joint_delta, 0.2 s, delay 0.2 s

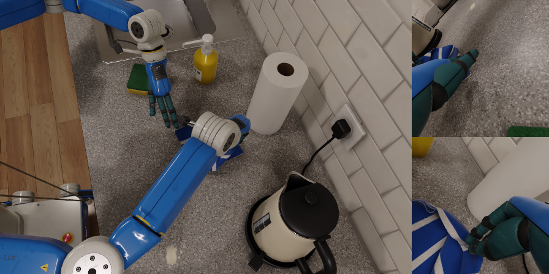R joints 72 34 -53 69 -113 62 -169, 723 -41 68, 0 0 -100, 83 56 0, 0, tips 15 42 125, 26 49 125, 3 49 125. L joints 50 57 -44 99 92 -69 -33, 555 147 23, -2 5 -100, -24 97 5, 29, tips 56 -104 74, 27 -144 97, 5 -152 103. Torso joints 598. Base. Camera 528 -405 829, 15 45 -88, 98 -20 7

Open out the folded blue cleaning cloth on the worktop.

R501500500498500499498501t503525489i493485493m502492496 L593434497442501460544501t500500500i500501500m499499499 B500500500
